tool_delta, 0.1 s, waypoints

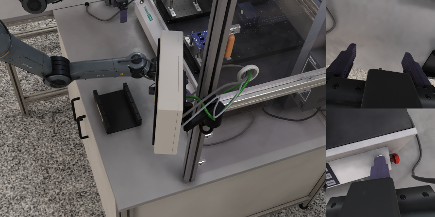R 181 1365 1095, 64 77 2, 22 -16 -96, 0. L -114 1284 1487, 0 100 0, 35 0 -94, 94. Camera 1486, 4 80 60, 100 -6 0

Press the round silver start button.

R496498463501499501540 L500500500
